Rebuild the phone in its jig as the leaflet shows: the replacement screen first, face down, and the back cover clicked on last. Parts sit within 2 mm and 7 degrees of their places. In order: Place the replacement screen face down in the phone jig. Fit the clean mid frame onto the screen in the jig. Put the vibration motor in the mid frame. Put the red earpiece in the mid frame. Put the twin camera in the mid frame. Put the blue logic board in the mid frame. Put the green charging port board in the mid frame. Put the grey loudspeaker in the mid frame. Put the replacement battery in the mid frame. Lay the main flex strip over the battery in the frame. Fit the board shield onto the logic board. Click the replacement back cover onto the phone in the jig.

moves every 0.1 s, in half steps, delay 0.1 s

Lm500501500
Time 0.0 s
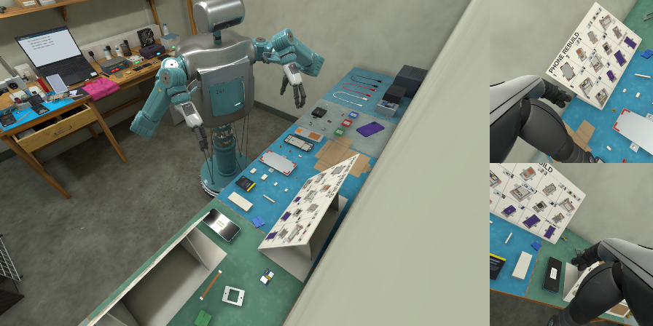C547 R452635411500600500549500413096t515488623i521606624m504606625e391640439 L544627461500600500451500587096t515512623i521394624m504394625e578619522

L508508507500502500500t500496501i500505501m500505500e510500515
L518522517500506500500e525502537
L533542531500516500500t500496501i500505501m500505500e544504572
L547562543500528500500t500495500i500504500m500505500e554518606
L558572552500536500500t500493501i500504501m500502500e550536626
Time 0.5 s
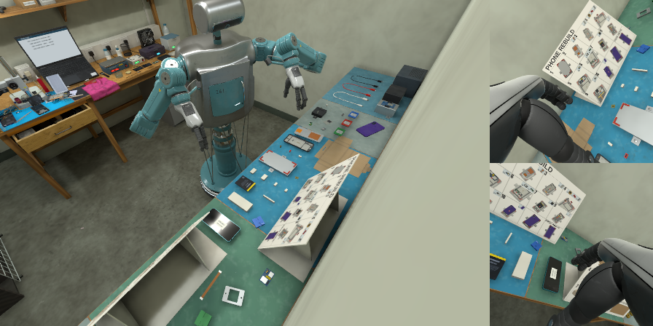C547 R452636411500600500549500413096t515488623i521606624m504606625e391640439 L549633466500600500459500591093t515508624i521400625m504400625e583619530

L563576555499540502500t500479502i500513501m500506500e536544634
L563576555501542503500t500495501i500503500m500502500e522540633
L561578554502542501500t500486500i500509500m500507500
L559578553500542500500t500510498i500493499m500499500
L559578553500542500500m500498500
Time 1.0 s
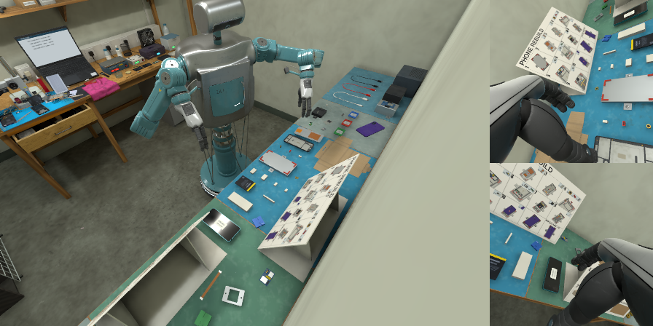C547 R452635411500600500549500413096t515488623i521606624m504606625e391640439 L565654480500600501496499600068t515491626i521411626m504406625e592628565

L559578553500540500500
L557582554500540500500
L553586549500542500500
L549590542498542499500
L543594534498540499500
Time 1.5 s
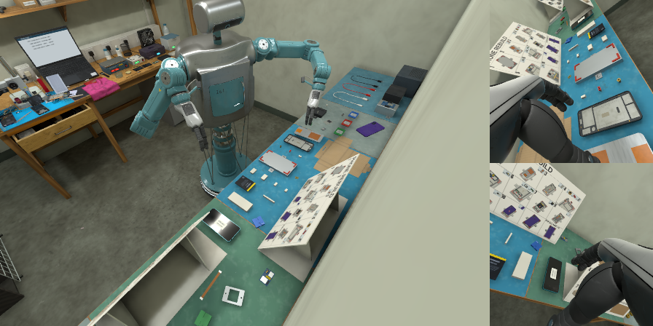C547 R452635411500600500549500413096t515488623i521606624m504606625e391640439 L580676494499600500533500594085t515503624i521403626m504403625e589626587

L532598525501540498500
L518588513501530498500
L506570501501514498500
L501544498501504498500
hold
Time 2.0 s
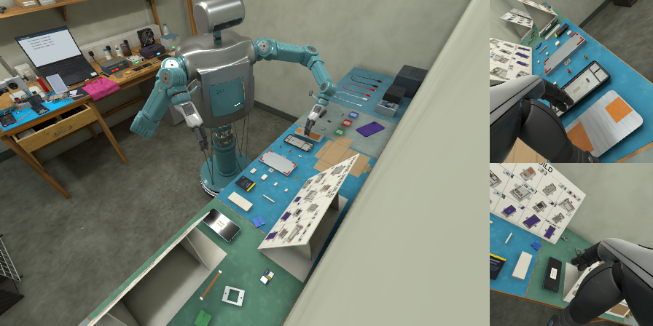C547 R452635411500600500549500413096t515488623i521606624m504606625e392640439 L586699499500600500555500583085t515503624i521403626m504403625e588633585

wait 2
L500500500
hold
L500510500
L501528498
L502534497
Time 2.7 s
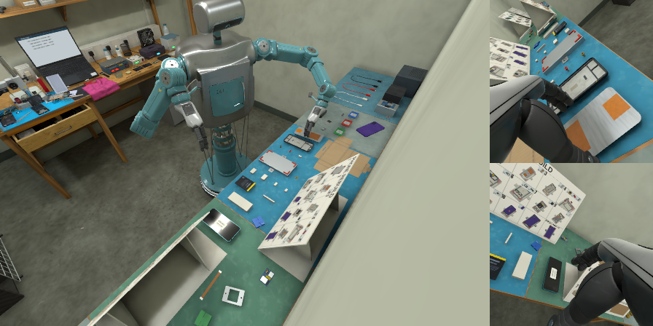C547 R452635411500600500549500413096t515488623i521606624m504606625e392640439 L586700499500600500555499583085t515503624i521403626m504403625e588635584

L501528498500502500500
L500516500
L500506500
hold
Lt500498500m500501500
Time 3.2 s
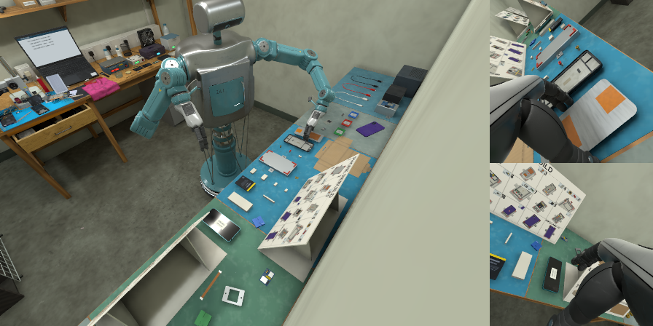C547 R452635411500600500549500413096t515488623i521606624m504606625e392640439 L586706498500600500556500583085t515503624i521403626m504403625e588638583

Lt500494500i500505500m500505500
Lt500494500
Lt500494500i500504500m500505500
Lt500494500i500504500m500505500
Lt500494500i500504500m500505500
Lt499499500i500504500m499500500
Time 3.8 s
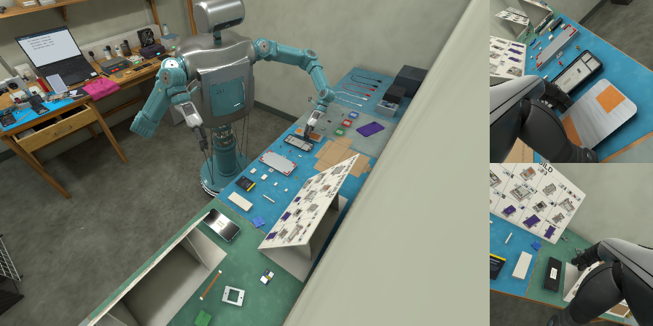C547 R452635411500600500549500413096t515488623i521606624m504606625e392640439 L586706498500600500556500583071t516495624i521409625m504410625e588638582

L500496500t499496500i500501500m500501500
L500490500
L500480500t500496500
L500472500
L500466500
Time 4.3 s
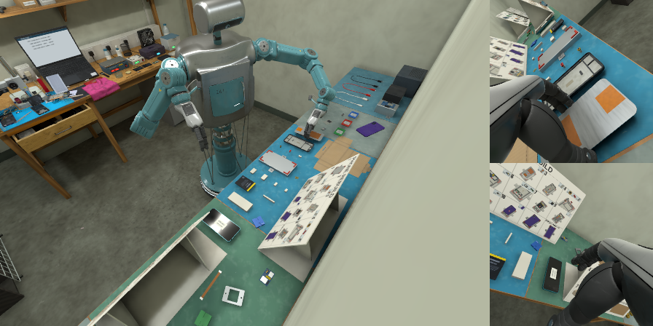C547 R452635411500600500549500413096t515488623i521606624m504606625e392640439 L586703498500600500556499583071t515495624i521410625m504410625e588637583

L500466500
L500474500
hold
L500498500
hold
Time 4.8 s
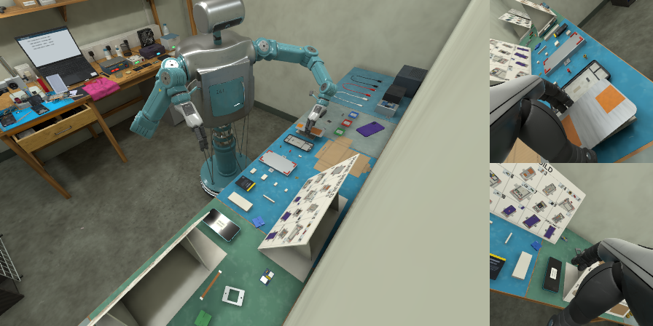C547 R452635411500600500549500413096t515488623i521606624m504606625e392640439 L586697498500600501556499583071t515495624i521409625m504410625e588634584

hold
L493496492t501497501
L481492477e503500483
L461492456
L443494439498504499500
L429498427
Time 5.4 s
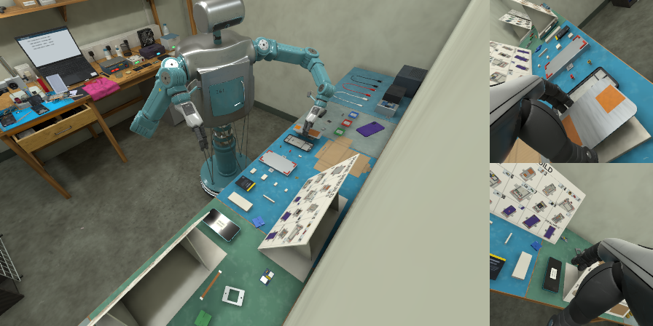C547 R452635411500600500549500413096t515488623i521606624m504606625e391640439 L580696492500600500556500583071t516495625i521409625m504410625e589635581

L424500424500504500500
L421500422500504500500
L422498420499504502500
L422498420499504502500
L422498420498504499500
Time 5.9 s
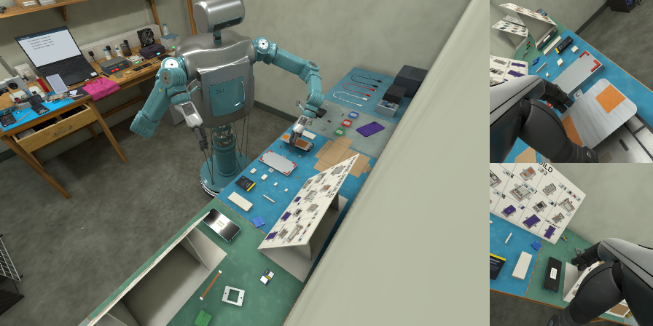C547 R452635411500600500549500413096t515488623i521606624m504606625e391640439 L560696470500600500560500580071t516495625i521409625m504410625e586645561

L422500420498504499500e472516410
L424500424500504500500
L431506428500504500500
L436518431498504499500
L453526450
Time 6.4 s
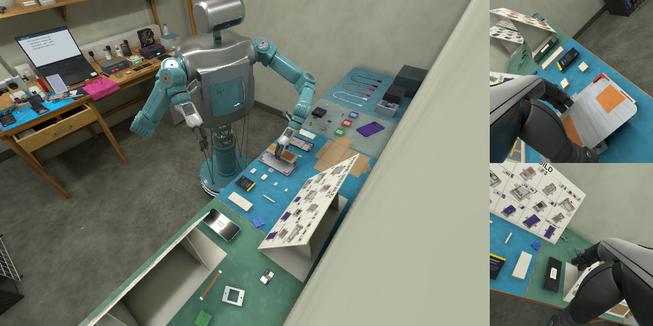C547 R452635411500600500549500413096t515488623i521606624m504606625e392640439 L540697450500600501563499578071t516495625i521409625m504410625e578650537

L476530474
L493522492
L498510499
hold
hold
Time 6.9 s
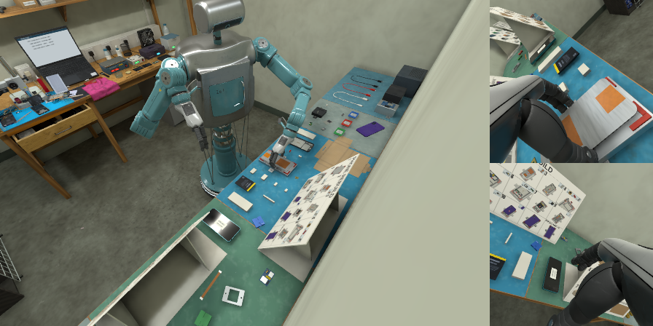C547 R452635411500600500549500413096t515488623i521606624m504606625e392640439 L535702444500600500563500577071t516495625i521409625m504410625e572653530

hold
L504498500500502500500
L507498500500504500500
L507498500
L503500499
hold
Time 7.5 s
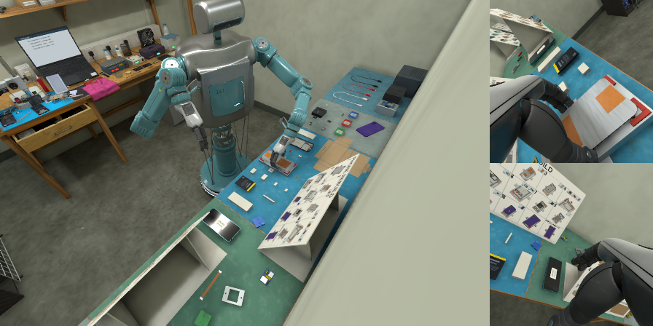C547 R452635411500600500549500413096t515488623i521606624m504606625e391640439 L536702444500600500565500576071t516495625i521409625m504410625e572652530

hold
L498502499
L497504498
hold
hold
hold
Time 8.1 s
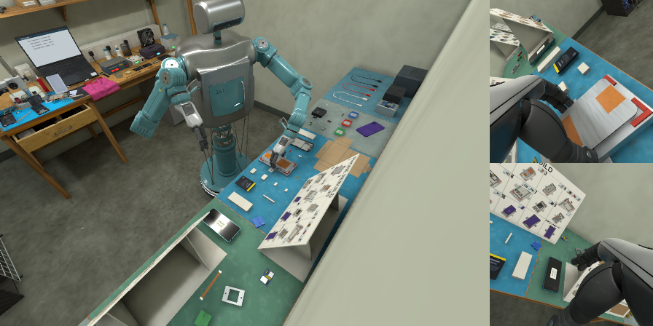C547 R452635411500600500549500413096t515488623i521606624m504606625e391640439 L536702444500600500565500576071t516495625i521409625m504410625e572653529

L501502503
hold
L501502503
hold
hold
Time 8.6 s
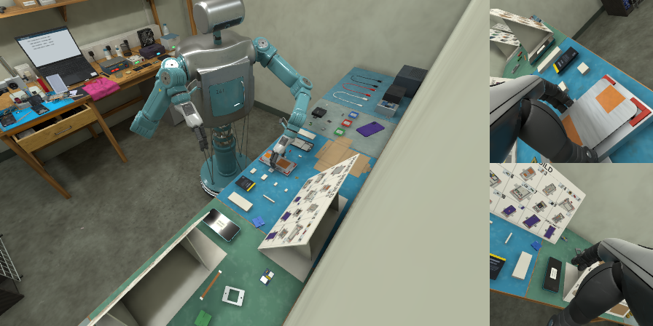C547 R452635411500600500549500413096t515488623i521606624m504606625e391640439 L536702444500600499565500576071t516495625i521409625m504409625e572653530

Lt500498500m500501500
Lt500499500i500501500
Lt500501500i500499500m500499500
Lt500501500i500498500
Lt500502500i500498500m500498500
Lt500503500i500497500m500497500
Lm500496500
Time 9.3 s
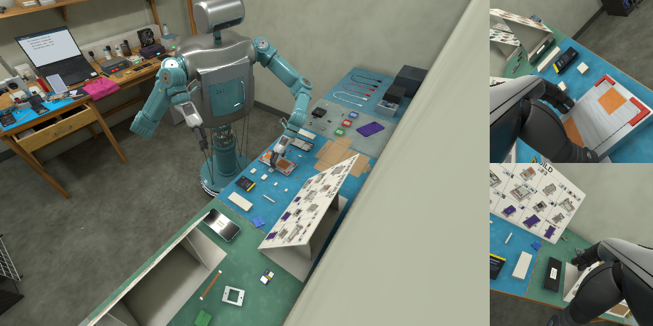C547 R452635411500600500549500413096t515488623i521606624m504606625e391640439 L536702444500600500565500576073t516496625i521408625m504409625e572653530

hold
L500498500m500497501
L502486501
L506472501m500499500
L512462503502500501500t500501500m500501500
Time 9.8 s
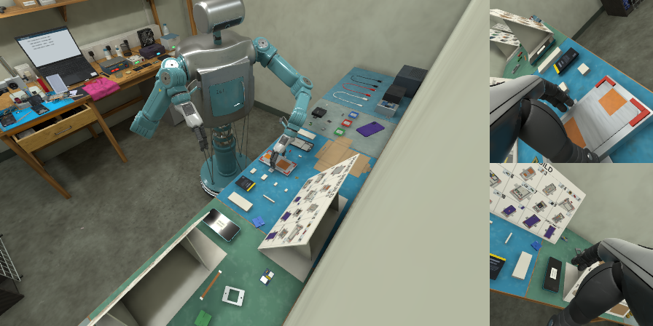C547 R452635411500600500549500413096t515488623i521606624m504606625e391640439 L536701445500600500565500576079t516499625i521406625m504404626e572652530

L520462502
L515476502t500501500
Lt500501500
hold
hold
L511496513t500503500i500497500m500498500
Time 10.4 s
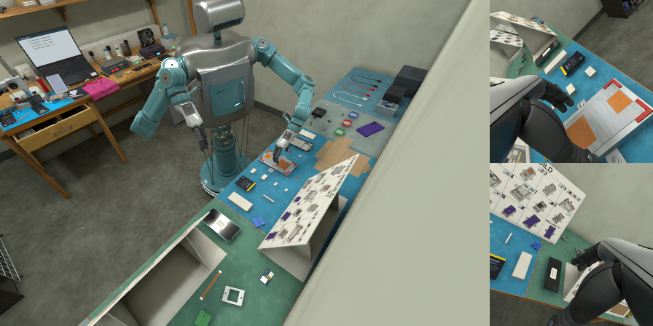C547 R452635411500600500549500413096t515488623i521606624m504606625e391640439 L539694445500600500565500576080t515500625i521406625m504405626e574649530

L522490529
L540490551
L554492566500498500500
L564496574500496500500e539484580
L565500575e535480580
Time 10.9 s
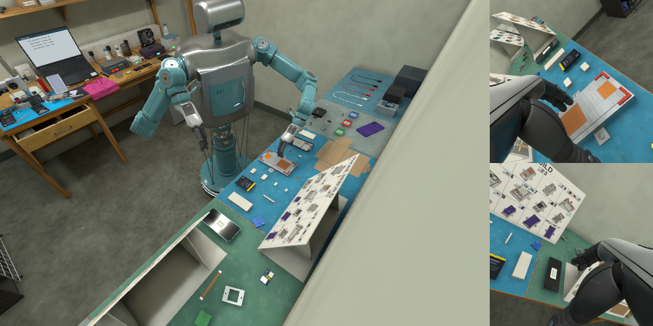C547 R452635411500600500549500413096t515488623i521606624m504606625e391640439 L547692455500600500564500577086t515503625i521403625m504403626e580648541

L567504576502498501500e528480583
L567506576502498501500
L563512571502498501500
L553520563500498500500
L534526541500498500500
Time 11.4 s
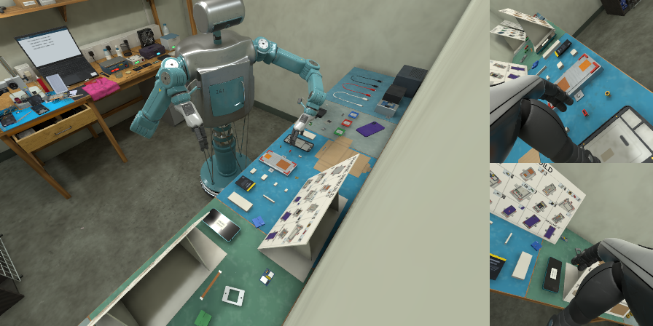C547 R452635411500600500549500413096t515488623i521606624m504606625e391640439 L565694475500600500562500578086t515504625i521403625m504403626e587643563

L512528519
L501520505
hold
hold
L500500500
